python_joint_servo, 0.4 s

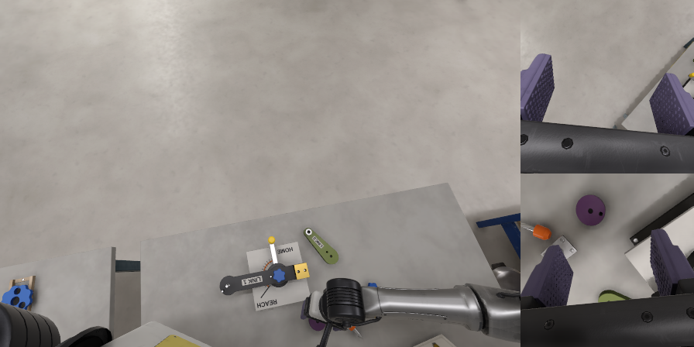R joints 61 40 -127 131 -126 66 -81, 153 -172 169, -34 -1 -94, -4 100 0, 76. L joints 70 118 -25 126 -58 69 -7, 283 450 787, 76 -19 -62, -40 -89 -21, 94. Torso joints 624. Base. Head 20 69. Camera 213 19 898, 34 12 -93, 34 -94 0
right.servo_j([1.056, 0.697, -2.208, 2.280, -2.206, 1.145, -1.409])
right.gripper.move(0.076)
left.servo_j([1.230, 2.068, -0.439, 2.191, -1.016, 1.206, -0.117])
left.gripper.move(0.094)
torso.move(0.624)
base.move(0.000, 0.000, 0.000)
head.move(0.352, 1.200)

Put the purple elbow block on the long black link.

right.servo_j([0.994, 0.590, -2.239, 2.223, -2.224, 1.358, -1.927])
left.servo_j([1.231, 2.068, -0.441, 2.192, -1.016, 1.205, -0.117])
